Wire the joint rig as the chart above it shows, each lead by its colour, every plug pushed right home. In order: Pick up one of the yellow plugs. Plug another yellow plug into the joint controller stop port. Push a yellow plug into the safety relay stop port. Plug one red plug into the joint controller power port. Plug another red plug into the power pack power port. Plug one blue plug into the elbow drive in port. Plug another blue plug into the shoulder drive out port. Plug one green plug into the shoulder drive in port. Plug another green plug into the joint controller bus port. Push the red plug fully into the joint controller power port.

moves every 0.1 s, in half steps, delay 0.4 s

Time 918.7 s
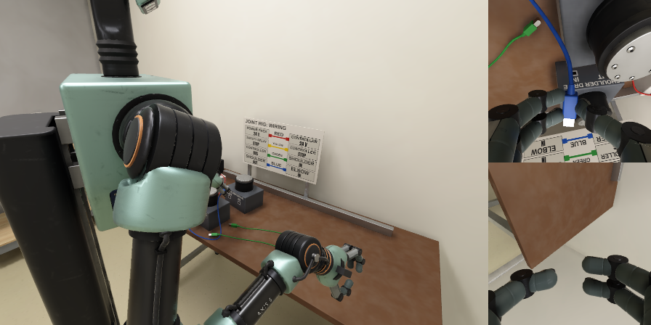C522 R574620361573561531539425554023t500480629i512519631m488520631e473599290 L481630487536576554434480572008t500513645i512488646m488488646e391601418

L506498494 B502499507
L502498496500502500500
hold
hold
R497498526510502507500t500496500i500504500m500504500
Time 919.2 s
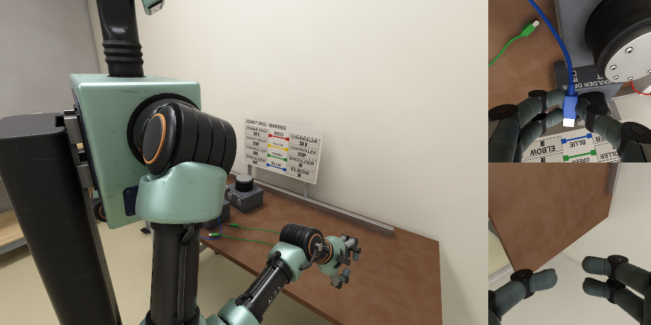C522 R576620370571561535536425556023t500480629i512519631m488520631e480599293 L480631487536576554433480572008t500513645i512488646m488488646e396603410

R497500554521506517500t500488501i500512500m500512500
R498504580529508526500t500484506i500520510m500520510
R499512598538510534500t500480514i500520514m500520514
R497522604538510536500t500482514
R497530602536510536500i500508506m500507506
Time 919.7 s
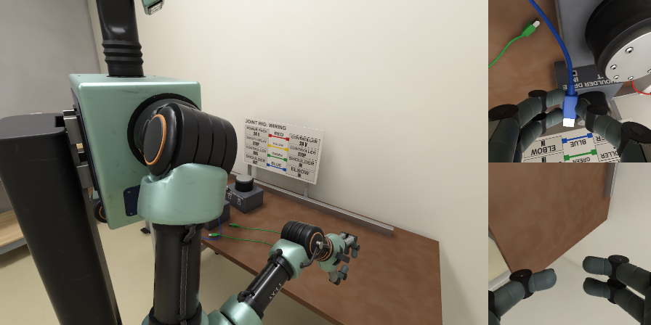C522 R576620374569562538540424551026t500478629i512521631m488521631e480600296 L480630486536576554434480572008t500513645i512488646m488488646e396603410

R497538596536510536500i500506503m500506503
R497546592534510536500
R499552588532510534500
R499556586530510534500t500499499
R498562584528508535500t500499500
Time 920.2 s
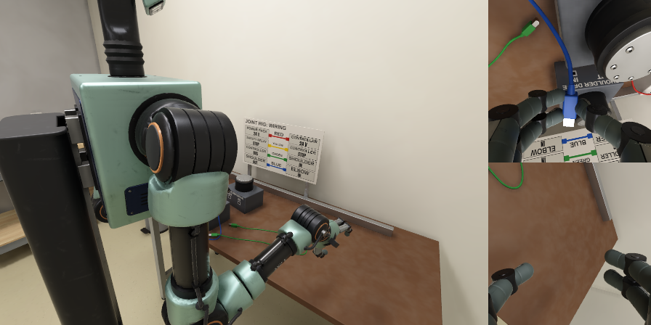C522 R576626401554566553567429521075t500453645i512545645m488544645e482605321 L480631487536576554434480572008t500513645i512488646m488488646e396603409

R498562580524508533500
R498566574522508533500
R498568568522508531500
R501570552517506523500
R500570536511504517500
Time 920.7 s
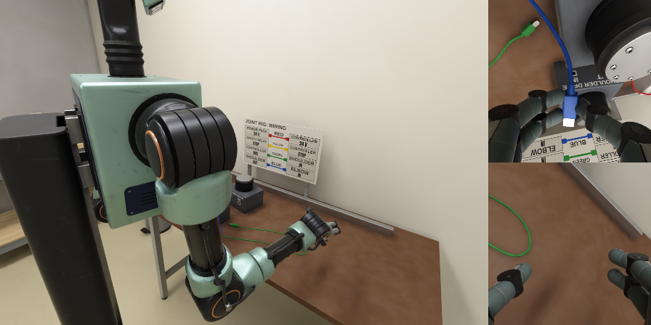C522 R575642426537564567588452497080t500451645i512548647m488548646e489604337 L480631487536576554434480572008t500513645i512488646m488488646e396603409

R501558516507502510500
R500544504
R500524498
hold
hold
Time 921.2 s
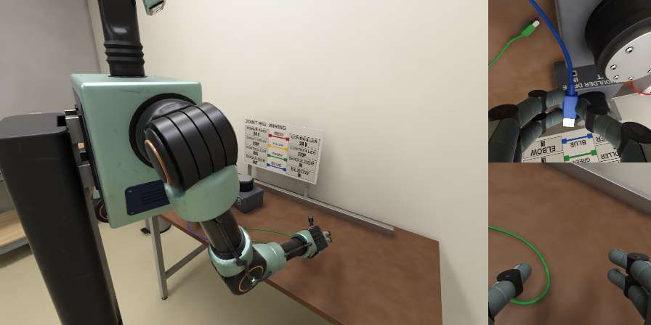C522 R575659441527560575596474486080t500451646i512548647m488548646e501600348 L480631487536576554434480572008t500513645i512488646m488488646e396603409

hold
hold
Lt500475487i500523488m500523488
R500498500
R502498500
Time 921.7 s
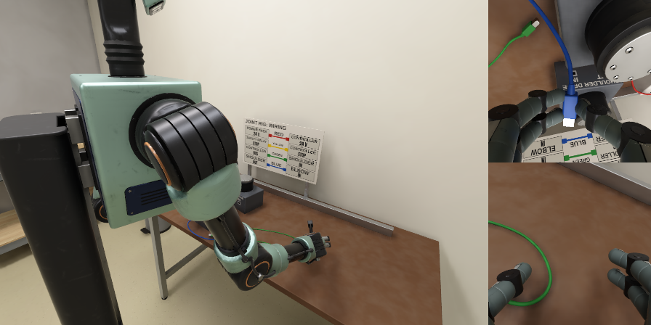C522 R575665442527560576596475486081t500451646i512548647m488548646e504599350 L480631487536576554434480572008t500513645i512488646m488488646e396603409

hold
hold
hold
R500510500502500502500
R504520502
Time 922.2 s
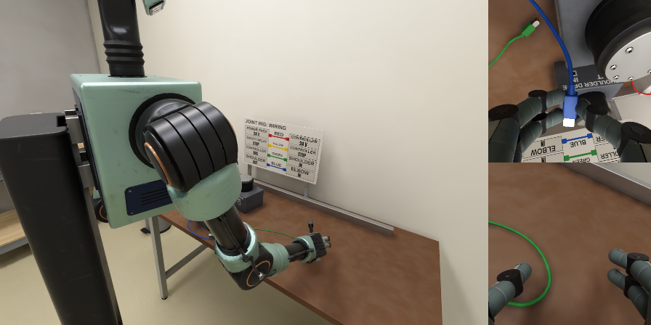C522 R576665442527560576596475486081t500451646i512548647m488548646e505599350 L480631487536576554434480572008t500514645i512488646m488488646e396603409

R504526502
R500524500
R498520498
R500510496500502500500
R504504492498502500500
R511502487498504500500
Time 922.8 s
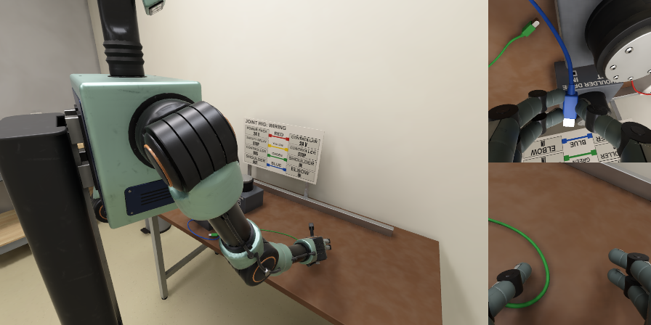C522 R577669443526559576596476485080t500451646i512548647m488548646e508597352 L480631487536576554434480572008t500514645i512488646m488488646e396603409

R521502481496506500500
R529502474494508500500
R534502470494508500500
R536502468494510498500
R540502466494512498500t500501500
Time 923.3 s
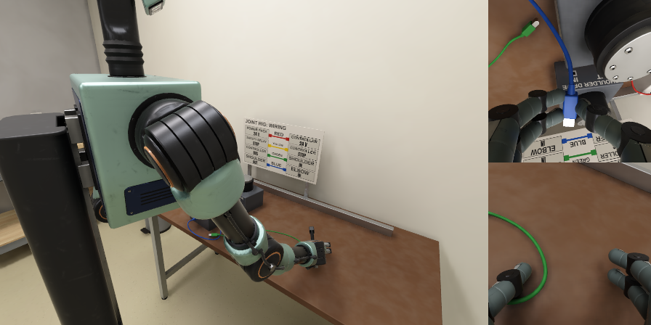C522 R578672442527560575596477484081t500451645i512548647m488548646e511596353 L480631487536576554434480572008t500514645i512488646m488488646e396603409

R542502462494512500500
R544502462492512500500t500502500
R542502464492512498500
R544502462494510498500
R542502464494510500500t500503500
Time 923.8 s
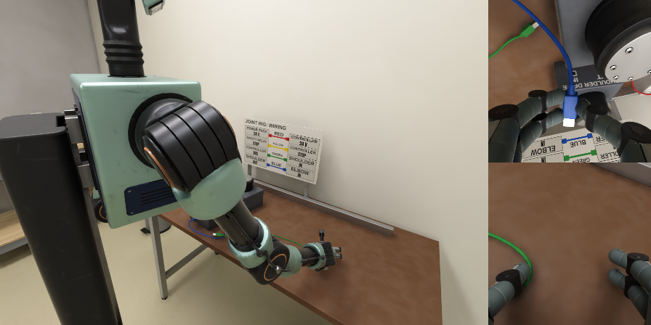C522 R587672435533563570594477476082t500450645i512548647m488548646e514595351 L480631487536576554434480572008t500514645i512488646m488488646e396603409

R536502466492510500500
R534502468492510500500
R529502474494508500500t500503501
R521502479496506498500
R513502483
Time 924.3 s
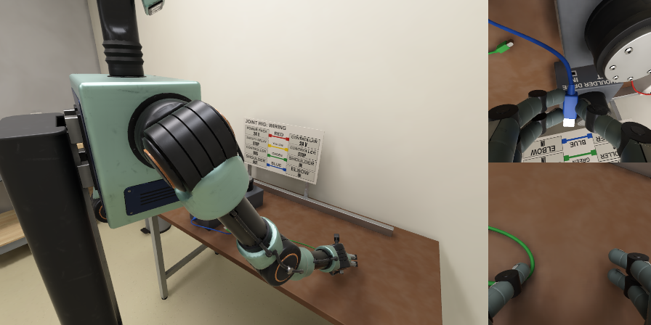C522 R597672427538567564592477469082t500449645i512548647m488548646e520593349 L480631487536576554434480572008t500514645i512488646m488488646e396603409

R507504490498502498500
R504504494498502500500t500501500
hold
hold
R496496498 L484484495500496508500
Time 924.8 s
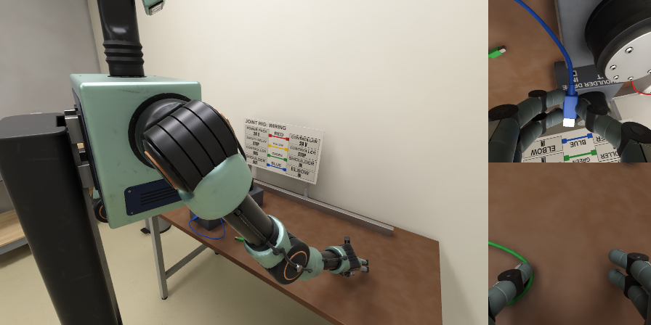C522 R605672421542569559590477463080t500452646i512548647m488548646e523591348 L480631487536576554434480572008t500514645i512488646m488488646e396603409

R492488500t500501500 L464466492499494518500
R492476500 L445454491499490528500
R494464500500500498500t500499500 L432448494502486536500
R494456496500500494500 L422454500504484540500
R494448492497500490500 L418464508506484542500
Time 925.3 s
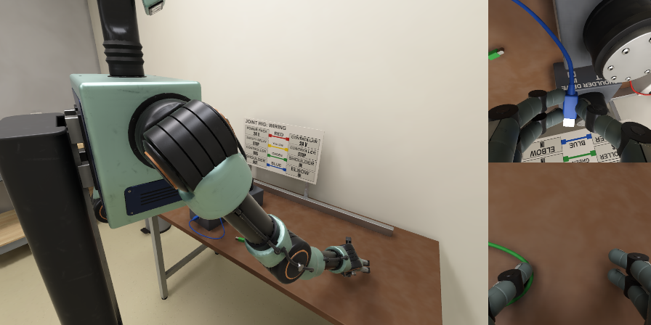C522 R606672420542570558590477462079t500452646i512548647m488548646e524591348 L479629487534577555434478571008t500514645i512488646m488488646e397603409

R485438479495500480500 L415476520508484542500
R476430467492498470500 L413486529510486538500
R468428454488496461500 L414496537508488532500
R463428442486494457500 L416506544507490526500
R459430436482492461500 L425514554507492518500
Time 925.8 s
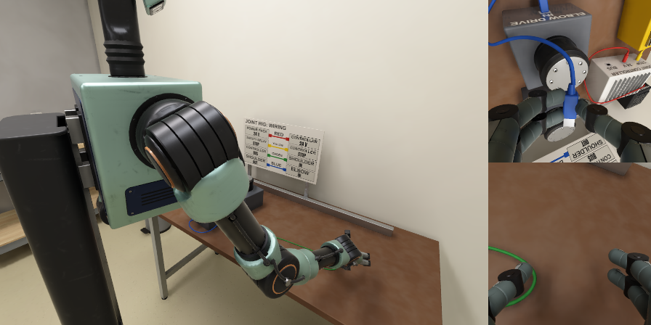C522 R605662419545569557589473463080t500452646i512548647m488548646e516597343 L460618487502581559436455563008t500514645i512488646m488488646e403603407

R458430432478490465500 L439520561505494512500
R456434426472488471500 L460528572506496508500
R456436422469486480500 L480534579508498502500
R456440420465486484500 L506534578506500496500
R454444416461484486500 L526536577502502494500
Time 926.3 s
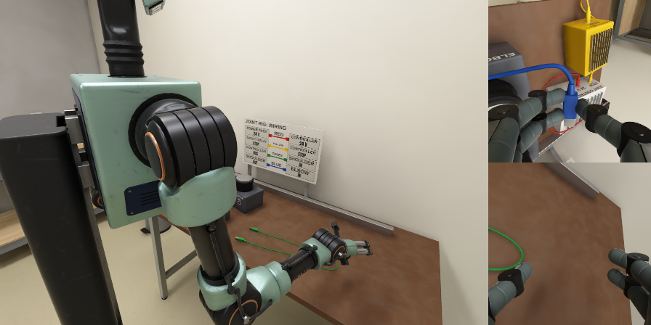C522 R597643406564557552576441472080t500452646i512548647m488548646e495605329 L438618498475573564445435553008t500514645i512488646m488488645e384599429

R454454416461484488500 L543534566494502492500
R456464420465484488500 L553528549485500491500
R463476436471488487500 L550520531482500491500
R471484451477492487500 L541512518482500493500
R485492475488496493500 L522506507488500495500
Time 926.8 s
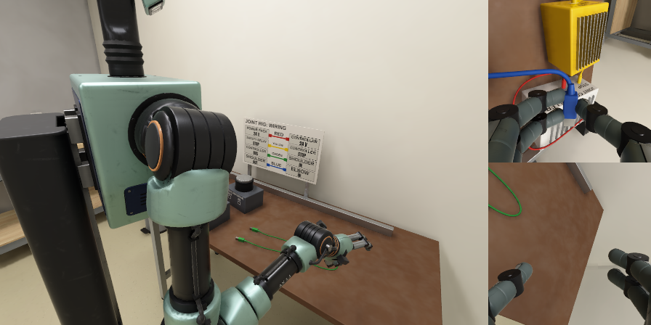C522 R585627387569558544565424499080t500452646i512548647m488548646e484604310 L434626517472569566445432548008t500514645i512488646m488488645e379592448

R493496490
hold
hold
hold
hold
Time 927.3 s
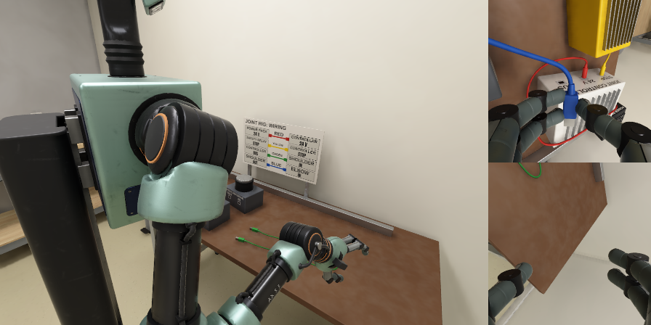C522 R576620370571561535555421527080t500452646i512548647m488548646e480599293 L447633528477580556440443556008t500514645i512488646m488488645e392595454

hold
R500500496
hold
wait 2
L497500512498500500500
L495502526496500500500
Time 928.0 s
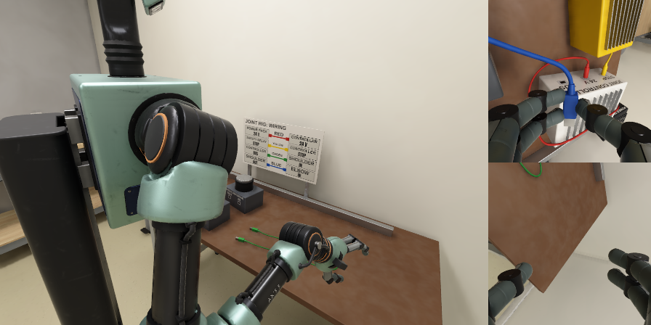C522 R576620370571561535555421527080t500452646i512548647m488548646e480599293 L447634528477580555440444557008t500514645i512488646m488488645e392594455

L494504538492498498500
R498498500 L496506546488498499500
L509508550482500495500
L522510543478500491500
L540510528473500487500
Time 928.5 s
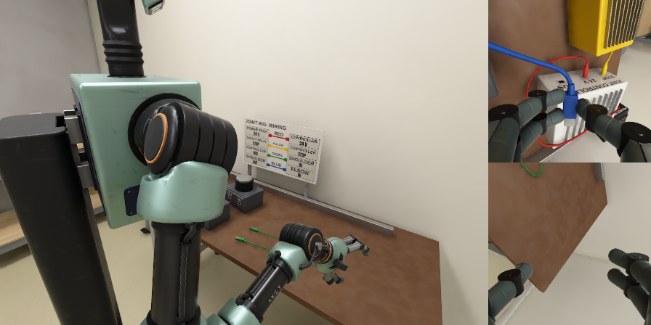C522 R576620369571561535555421527080t500452646i512548647m488548646e480599293 L447634530477581554440445558008t500514645i512488646m488488645e393593457

L551510509471500485500
L560510495471498483500
L563510483471498483500t500475488i500524488m500524488
L562510469473500485500
L562510457475500487500
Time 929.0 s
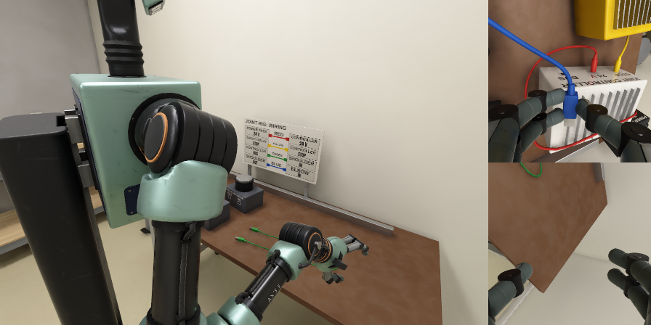C522 R575620370571561535555421527080t500452646i512548647m488548646e480599293 L451637541482591537436460566008t500514645i512488645m488488645e402589468

L556508451479500487500
L550506453483500487500
L538504460489500489500t500473486i500521489m500522488
L526502471493498490500
L513500483496498494500
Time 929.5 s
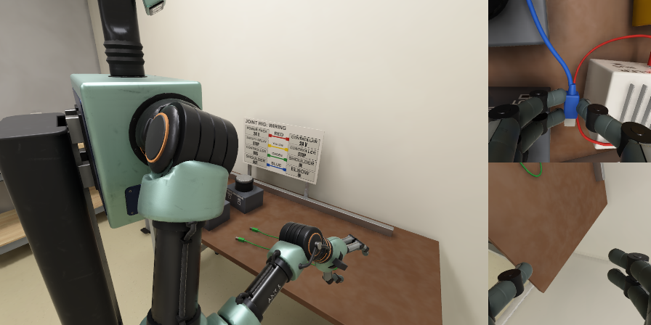C522 R576620370571561535555421527080t500452646i512548647m488548646e480599293 L469641535494599512432488572008t500515646i512489645m488489645e417587471

hold
hold
hold
hold
hold
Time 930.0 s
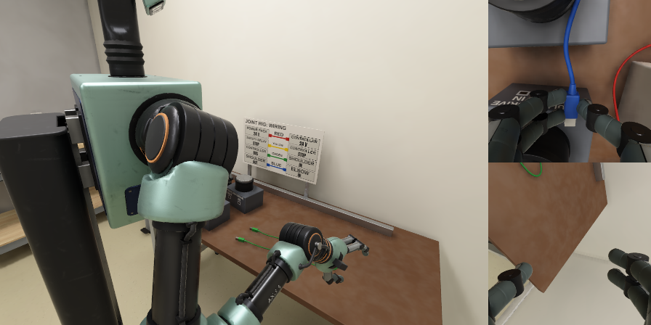C522 R576620370571561535555421527080t500452646i512548647m488548646e480599293 L478643526503600502431501572008t500515646i512489645m488489645e420589469

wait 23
Lt500472485m500521489
hold
hold
L502506494499502512500
L503514490497502528500
L508526492497500526500
L506536494
L500542496
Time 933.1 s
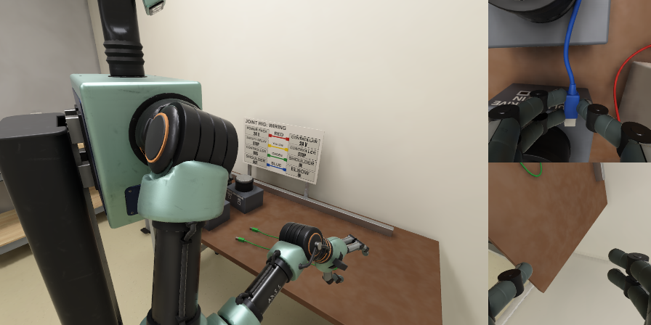C522 R575620370571561535555421527080t500452646i512548647m488548646e480599293 L478643526502600501431501572008t500515646i512489645m488489645e420589469

L496540498
L496536498
L498528500
L500520500
L502512500
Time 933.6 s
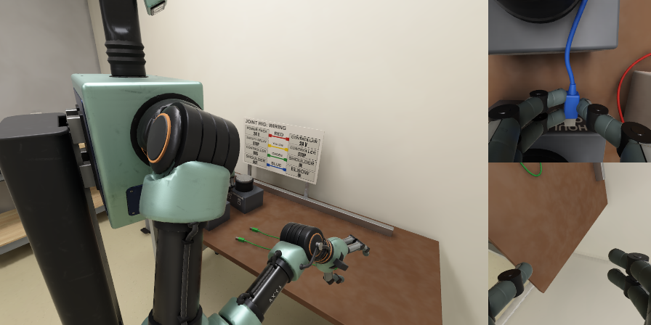C522 R576620370571561535555421527080t500452646i512548647m488548646e480599293 L479652525488599500432492573008t500515646i512489645m488489645e431588467

hold
hold
hold
L498500498
hold
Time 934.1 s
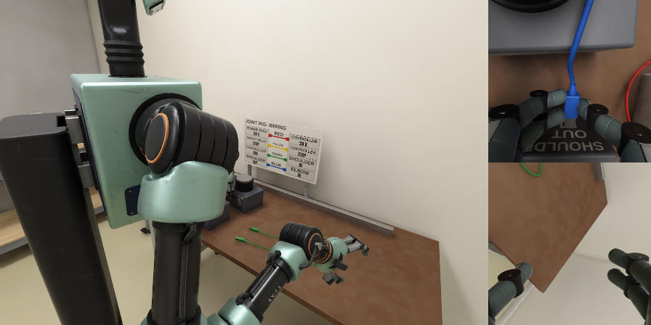C522 R576620370571561535555421527080t500452646i512548647m488548646e480599293 L479659525488599500432492573008t500515646i512490645m488489645e433588466

L498506498i500520490
L498512498
L500514500
L500514500
L500512498
L498508498
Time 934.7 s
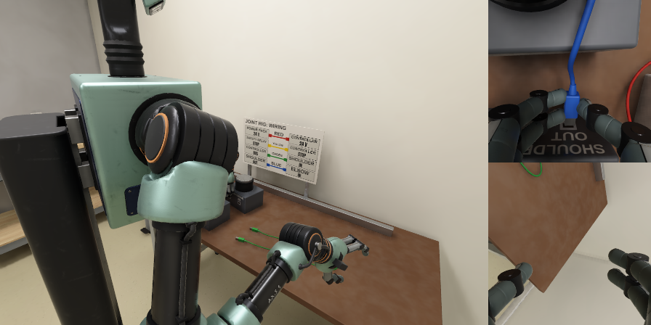C522 R576620370571561535555421527080t500452646i512548647m488548646e480599293 L479660525488599500432492573008t500515646i512490645m488489645e433588466

hold
hold
hold
hold
L500508500
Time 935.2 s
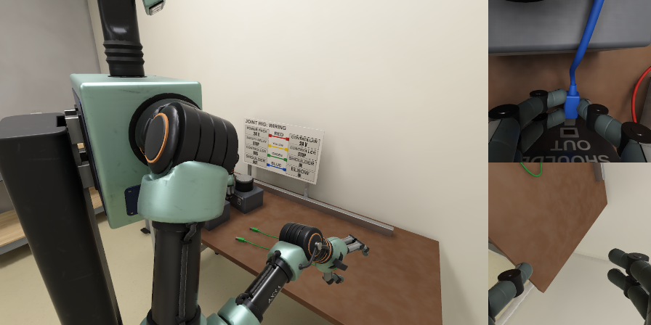C522 R576620370571561535555421527080t500452646i512548647m488548646e480599293 L479663525488599500432492573008t500515646i512490645m488489645e434588466

L500514502502502500500
L500516502
L500514502
L500512502
L500508500t500471484i500519491
L498496500
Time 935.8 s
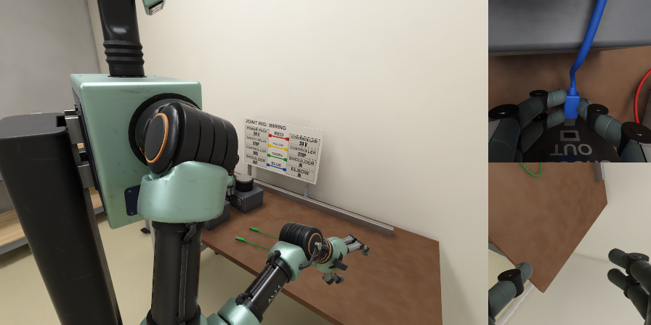C522 R576620370571561535555421527080t500452646i512548647m488548646e480599293 L479665525488599500432492573008t500515646i512490645m488489645e435587466

L498484498
L498478500
L498482498
L498488498
hold
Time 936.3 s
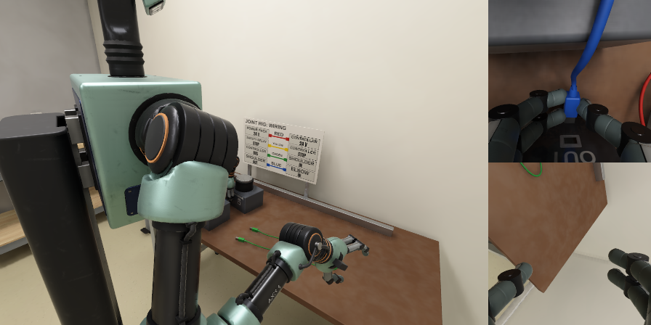C522 R576620370571561535555421527080t500452646i512548647m488548646e480599293 L479667525488599500433492573008t500515646i512489645m488489645e437587466

hold
hold
L500494500508498492500
L502490500513496483500
L500492498511498485500
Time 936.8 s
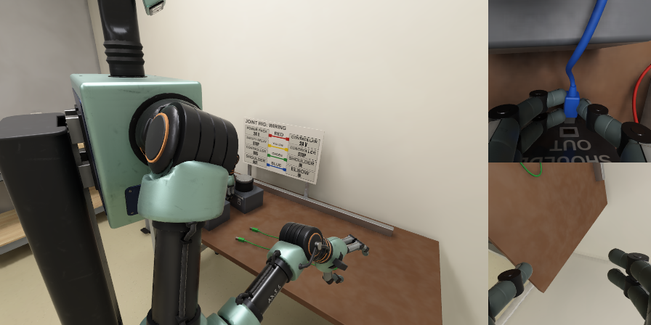C522 R576620370571561535555421527080t500452646i512548647m488548646e480599293 L479664525488599501433492573008t500515646i512489645m488489645e435587466

L502496500506500492500
L504500504504500496500
L504500504504500496500
L502500502504500496500
L500500500504500496500
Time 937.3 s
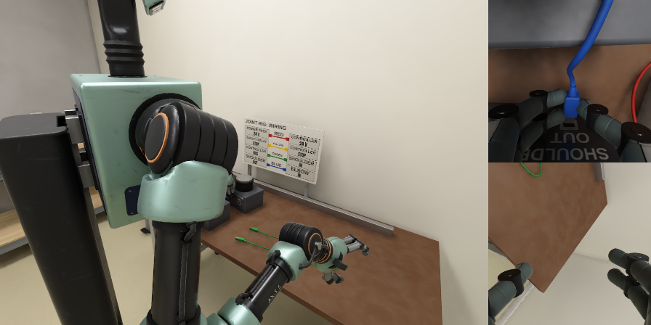C522 R575620370571561535555421527080t500452646i512548647m488548646e480598293 L480662526496600507431492572008t500515646i512489645m488489645e429591464

L502500500502498498500
L502502502
L504504504498498502500
L504504504496500504500
L506504504496500504500
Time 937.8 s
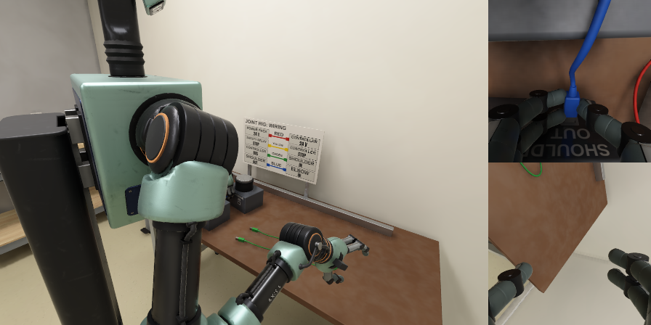C522 R576620370571561535555421527080t500452646i512548647m488548646e480599293 L481663526500599510430493571008t500515646i512489645m488489645e427592463

L506504506i500519491m500520490
L504504504498500500500
L504504504
L504504504500500500500
hold
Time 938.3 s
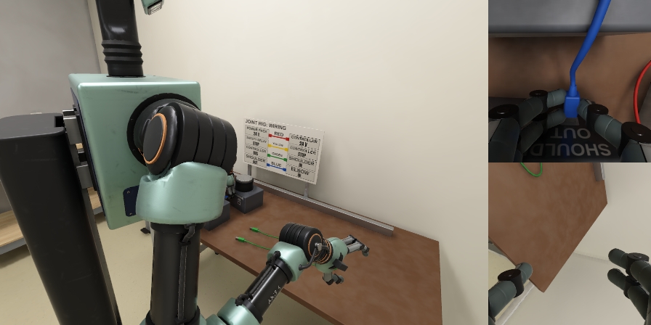C522 R575620369571561535555421527080t500452646i512548647m488548646e480599293 L481663527497600508430492571008t500515646i512489645m488489645e431590464

hold
hold
hold
hold
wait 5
L504504502
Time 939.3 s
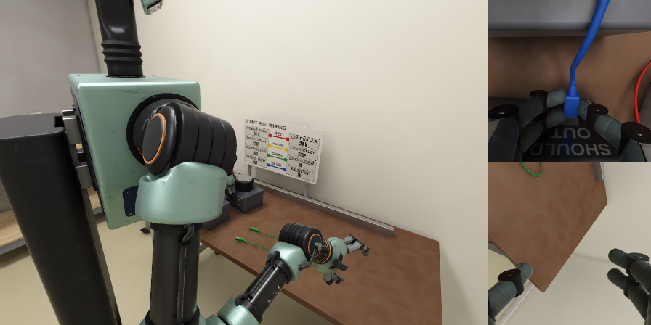C522 R575620369571561535555421527080t500452646i512548647m488548646e480599293 L481663527497600508430493571008t500515646i512489645m488489645e431590465

L502506502t500475487i500516493m500516493
L504506504t500479490i500513495m500514495
Lt500481491i500511496m500512496
L504504504t500483492i500510496m500511496
Lt500484493m500510497
L504502502t500485494i500509497m500509497
hold
Lt500486494
